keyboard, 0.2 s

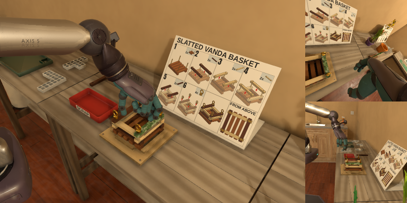R -44 436 514, -13 99 0, 99 13 -6, 57, tips 15 11 124, 24 82 126, 6 84 125, -10 40 66, -22 39 60. Base. Camera 672, 0 61 79, 100 1 0

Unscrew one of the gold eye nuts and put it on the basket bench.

> a1 f9 w11 i1 e18 j3 x18 thumb 0 6 0 index 0 -2 0 middle 0 -7 0
